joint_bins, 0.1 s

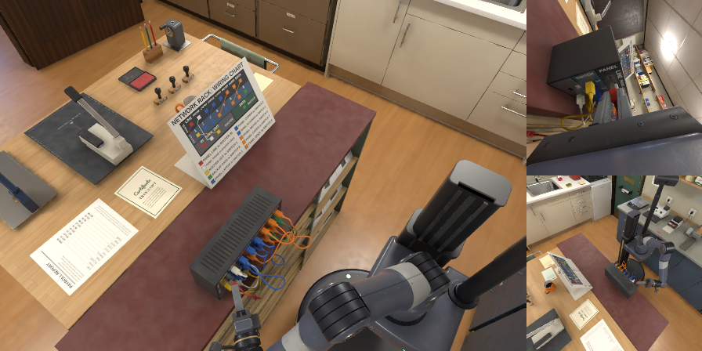R joints 27 61 80 100 -98 52, 355 -398 991, -64 -77 0, 0 0 100, 13. Torso joints 512. Base. Camera 574 -154 2005, -47 -33 -82, -58 82 0

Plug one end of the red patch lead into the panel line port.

128 128 127 128 128 128 1 128 128 128 128
